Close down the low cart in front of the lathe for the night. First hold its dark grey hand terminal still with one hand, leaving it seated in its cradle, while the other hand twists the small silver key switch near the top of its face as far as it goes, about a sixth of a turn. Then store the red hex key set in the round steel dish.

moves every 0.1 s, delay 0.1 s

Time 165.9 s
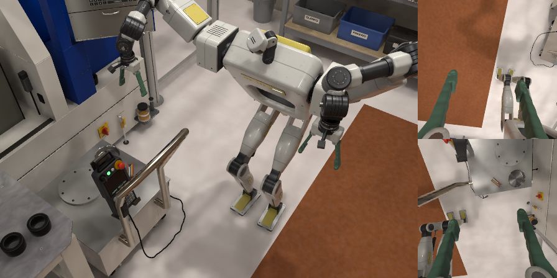C547 R412813623500600500418500557124e436725690 L601785492500600500418500557124e669698525

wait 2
L500500499
L501501497500500502500
L501502495500500503500
L502502493500500504500e509505501
L503503492499500504500e511505502
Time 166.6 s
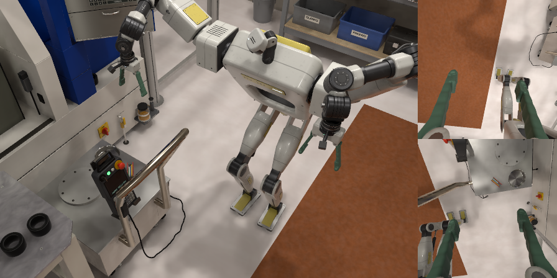C547 R412813623500600500418500557124e436725690 L601785491498600500418498557124e671700524

L502504491499500505500e514508500
L502505489500500507500e517511499
L503505487499500508500e519513499
L503507486499500509500e521516499
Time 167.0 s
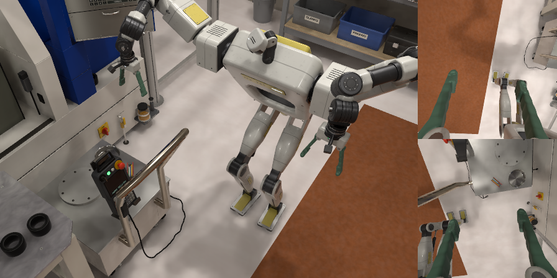C547 R412813623500600500418500557124e436725690 L602787487490599500418492557124e677703524

L502508485499500509500e522518498
L502509484499500510500e522520498
L500510483498500511500e524523498
L499512483498500512500e524526497
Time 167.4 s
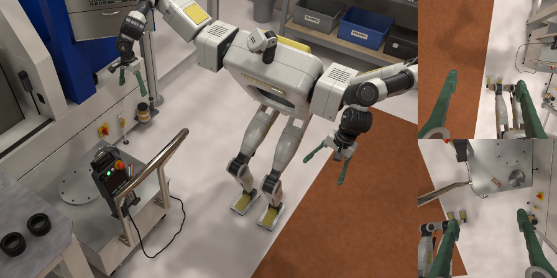C547 R412813623500600500418500557124e436725690 L603791479474597498421479557124e689713523

L498513483498500512500e524528497
L497514483498501513500e523531496
L494515483498500514500e523534495
L491517484498500514500e521536494
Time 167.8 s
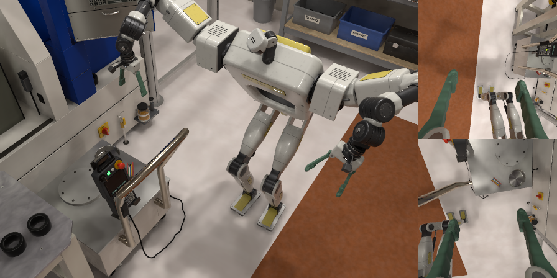C547 R412813623500600500418500557124e436725690 L602797472456590496426466559124e698726521

L489518485497500514500e518538493
L485518485497500514500e516540492
L482518486497500514500e513542490
L479519488498500514500e510543489
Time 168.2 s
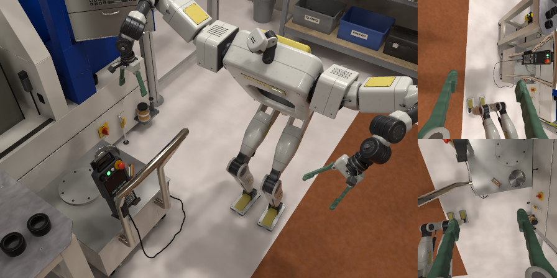C547 R412813623500600500418500557124e436725690 L598803466440580494434455560124e704739518

L475519489498500515500e507544489
L471519491498500515500e503544488
L467517493498501514500e498543485
L465516496498501513500e496541485
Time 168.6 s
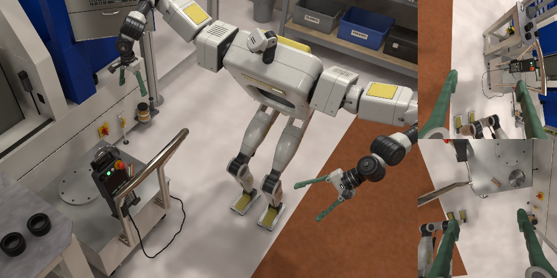C547 R412813623500600500418500557124e436725690 L587812461424565493446443562124e707758513

L462515498498500513500e491539486
L459513501498500513500e489538484
L458513504498501512500e486535484
L456511507498501511500e482532483
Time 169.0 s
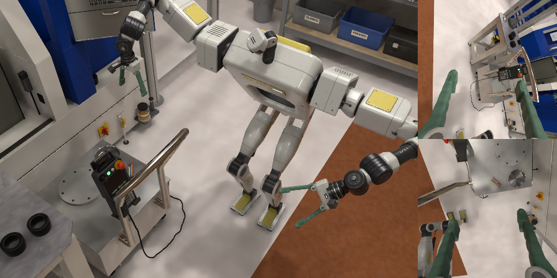C547 R412813623500600500418500557124e436725690 L571818460413549493458435564124e703777506

L453510510498501511500e478534482
L453508513499501510500e477531483
L456507515499501508500e475528484
R500500500 L457505517499502507500e474524484
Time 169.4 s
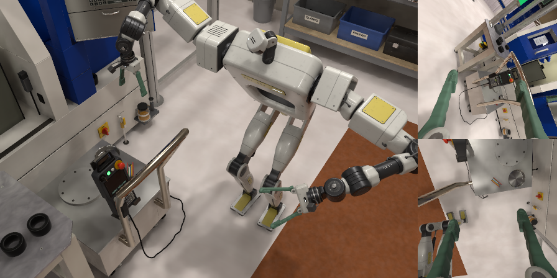C547 R412813623500600500418500557124e437725690 L551823464406535494470431566124e694791498

L458505519499502507500e473521485
L459504520499502506500e472520486
L461502521498502505500e472515486
L464502522498502505500e472513487
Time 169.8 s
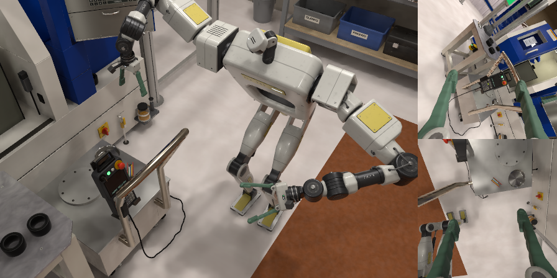C547 R412813623500600500418500557124e436725690 L532825472403525496479430568124e682801491

L467502523499502504500e473512489
L469502523499502503500e474510490
L472501522498502503500e475508491
L475501521498502503500e476506492
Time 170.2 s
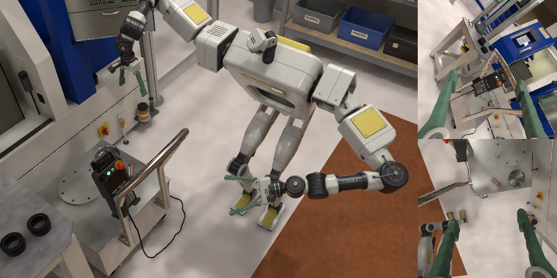C547 R412813623500600500418500557124e436725690 L517826482402519499486430570124e670806486

L478501519499502502500e478505493
L481500518499502501500e480504494
L484501517499502501500e482501494
L486500514499501501500e484501495
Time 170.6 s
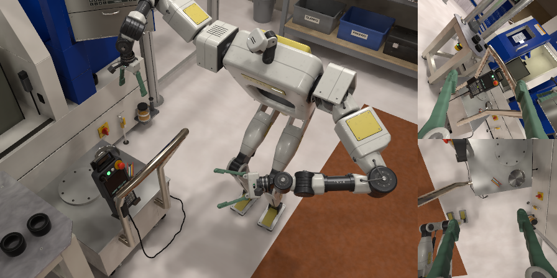C547 R412813623500600500418500557124e436725690 L507826490401516502490432572124e660808483

L488501511499501500500e487501496
L491500510499501500500e490501498
L494500507e493500498
L497501505e496500499
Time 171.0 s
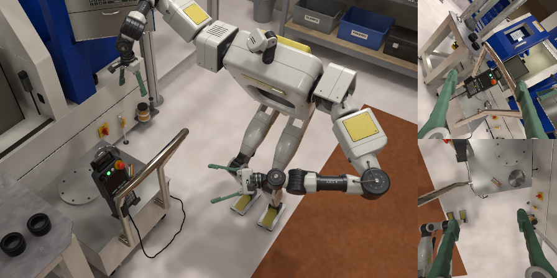C547 R412813623500600500418500557124e436725690 L501826496401515503492433574124e653808481

Le498500499
hold
L500500500
hold
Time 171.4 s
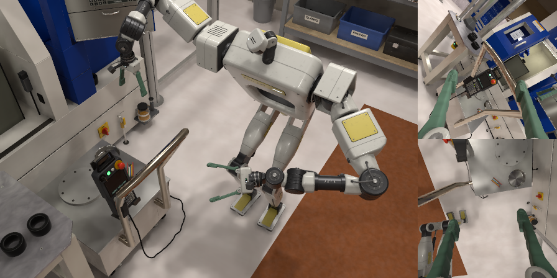C547 R412813623500600500418500557124e436725690 L501826497401515503492433574124e653808481

R500500500500500500460 L500500500500501500460
R499500494500497501460e501492493 L496502507498501500460
R497499483500493502460e504481483 L491504517497502500460
R494498474500488504460e507473473 L487506525496503500460
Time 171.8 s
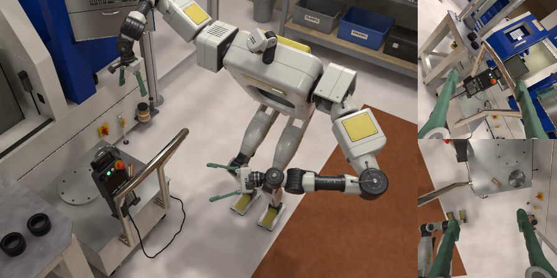C547 R412813622499600500417500555119e437724689 L500826498401515504493434575118e652809481

R493498468500485505460e505476469 L486508528495503500460
R492498465500484506460 L485507531494503499460
R492499465500484506460 L485506533494503499469
R491498465499483506466 L484507534495504499500
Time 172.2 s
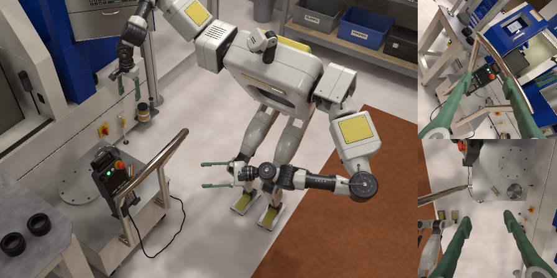C547 R409812607492600500406492534056e439713672 L493830511402517508496440580055e641814481

R491497465499483505500 L484507533495504499500
R491497465499483505500e497497475 L484507531494503499500e473509502
R491497464500483506500e494503476 L484508532494503499500e473508503
R492498464500483506500e492506477 L484507532495504500500e473509505
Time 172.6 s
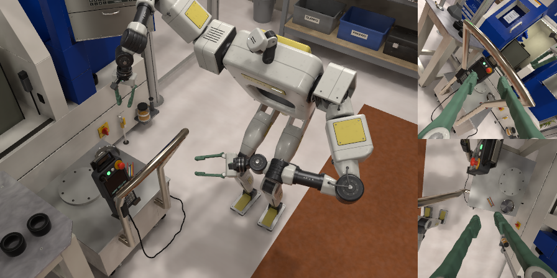C547 R405811592484599497402484510030e437711659 L486833526402519511500448585046e630819482

R493499463499483506500e491509478 L484507532495504500500
R493499463499483506500e492508479 L486507529495503499500
R493498464500483506500e493508478 L488506526496503499500
R493498465500484506500e495507478 L490504521496502499500
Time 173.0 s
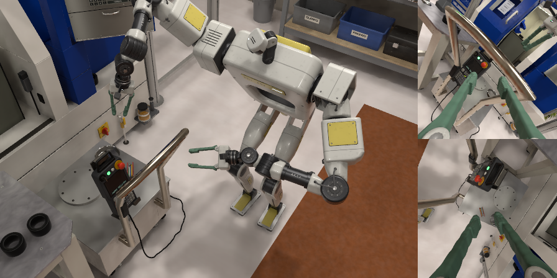C547 R402810578478597493403477487030e435713652 L480836537403520514503453588046e621822484

R492499465500484506500e496506480 L491504518497502499500
R492498465499483506500e495508481 L494502512498501500500
R493498464499483506500e496509481 L498501505
R493498464500483506500e495511480
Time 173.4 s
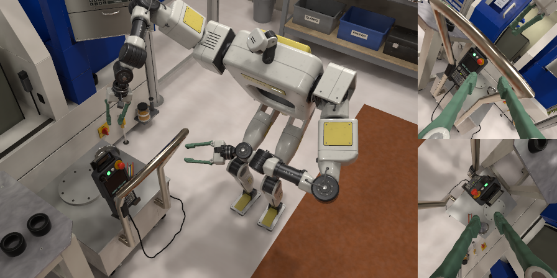C547 R399810562472595487412469464030e433716642 L476837545404521516505457590046e614824487

R492497463500483506500e496510480
R492497464500484506500e496511481
R493498466500484505500e496512482
R494499471500486505500e496512485
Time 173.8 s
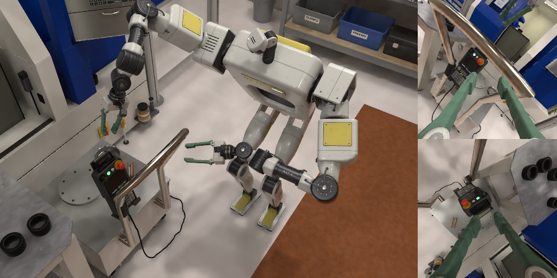C547 R396808546468593480427463443030e432721632 L476837545404521516505458590046e614824487

R495499476499489504500e497509489
R497499485499493502500e499505494
R499499494
hold
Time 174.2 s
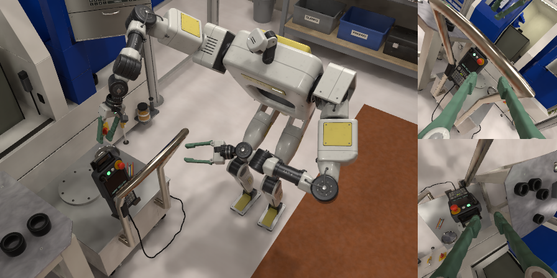C547 R394808535467591475440459431030e431725626 L476837545404521516505458590046e614825487

hold
hold
R500502500 L500501500e502506503
R499507499e503501498 L500506500e506523510
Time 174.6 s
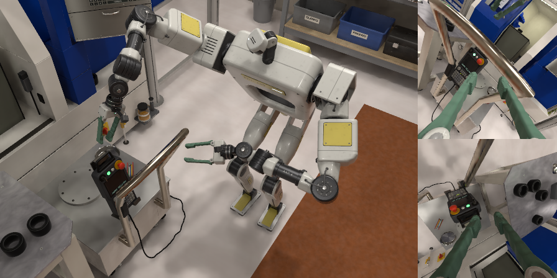C547 R394808536467591474440459432030e431725627 L476837545404521516505458590046e614825487

R499514499e504504497 L500513501e507538515
R500519499e503510498 L500519500e507545516
R500523500e501514498 L500523499e506547517
R500528501e500517498 L500527500e506548519
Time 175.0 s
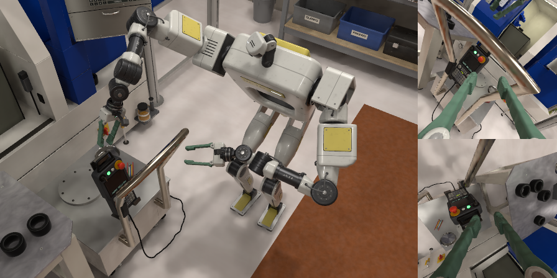C547 R394814535467591475440459432030e432727626 L476842545404522516505458590046e616838492

R500526500500500500500e499518498 L500526500501500500500e504543517
R500522500e499518498 L500522500e502537512
R500520499e499517499 L500520500500500500500e500534510
R500522500e499518499 L500521500e500534510
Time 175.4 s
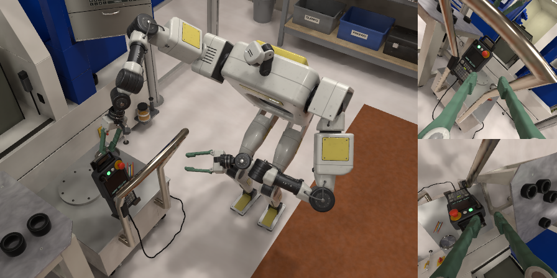C547 R394826535467591475439459432030e431736625 L476855545404522516506457590046e618861500

R499521500e498518499 L500522500e500534509
R500521500e498519499 L499521499e499533509
R500521500e498518499 L499521500e499533509
R500521500e498518499 L500520500e499532508
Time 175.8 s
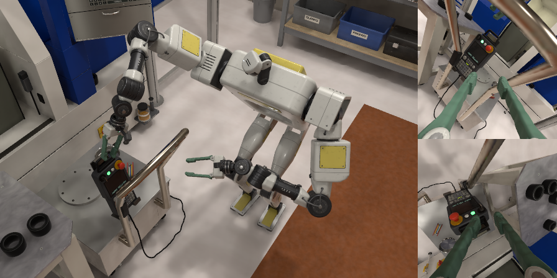C547 R394834535467591475440459432030e431742625 L476863545404522516506457590046e619872503

R500519500e499518499 L501520500e499532508
R500519500e499518499 L500519500e498532508
R500519500e499518500 L499519500e497532509
R500520500e498518500 L500520500e497533511
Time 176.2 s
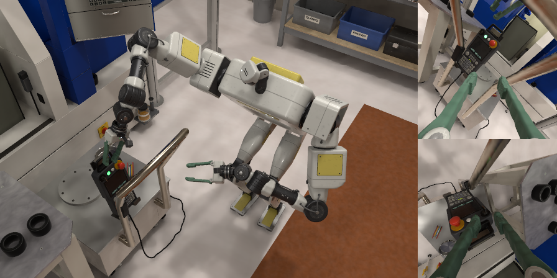C547 R393843535467591475439459432030e430750625 L476872545404522516506457590046e618886506

R500519500e499517500 L500519500e497533511
R500515501e500516501 L500515500e495532510
R501509501e502512502 L500510500e493528509
R501503501e503505501 L500504500499500500500e495518509
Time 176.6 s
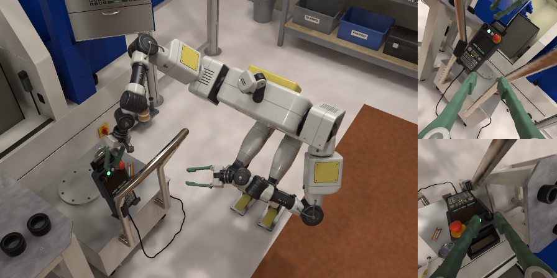C547 R393851535467591475440459432030e429758625 L476880545404522516506457590046e616900511

R500499500 Le498507507
R500499500
R500502500500500500500
hold
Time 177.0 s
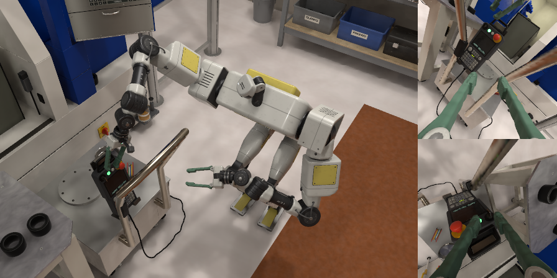C547 R394851536467591475440459432030e430759625 L476880545404522516506458591046e615905513

L499501500
R499505499 L488503502497501501500
R497510498e494509497 L473505504493502501500
R494514496e489515496 L461507505489502502500
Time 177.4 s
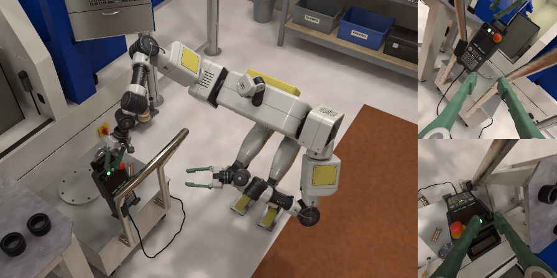C547 R394852535467591474440459432030e430759625 L474881546404521516506459591046e613905514

R492515495e487518496 L454508506487502502500
R493514495e487519497 L452508508487503502500
R494515496e488519496 L452509508487503502500
R494514495e489519495 L452509508486503502500
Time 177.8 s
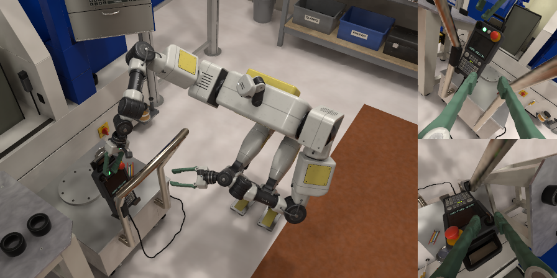C547 R391858533467591475440459432030e425767623 L455884548404522516511476596046e597903516

R494513495e492515495 L453509509486503502500
R494512496 L453509509486503503500
R496510497 L454509507487502503500
R498506498 L468506504491501501500e472481497
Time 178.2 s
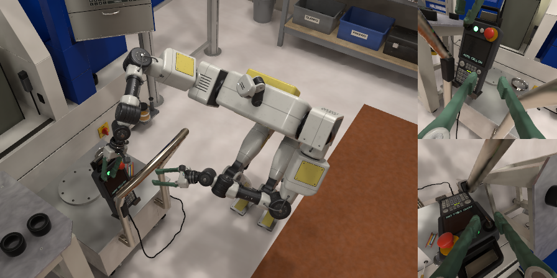C547 R388864531467591475439459432030e422773621 L434888552404522517517497599046e580896519

R499502499 Le487482485
L499500499e496485480
Le497485480
Le496484481
